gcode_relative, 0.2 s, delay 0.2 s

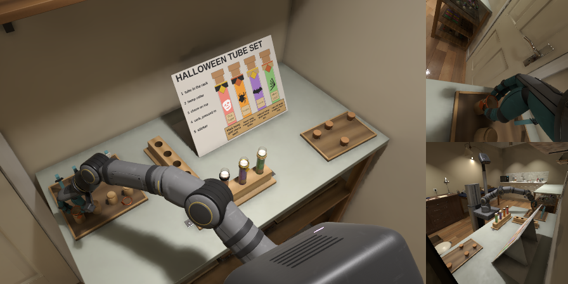R 604 311 67, 0 0 -100, 65 76 0, 26, tips 13 19 104, 20 58 106, 6 58 106. Base. Camera -74 297 960, 55 -38 -74, -57 -82 0

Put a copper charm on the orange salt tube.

G91 G1 X-11.4 Y-25.5 Z13.8 A1.2 B1.3 C0.0 S11.3
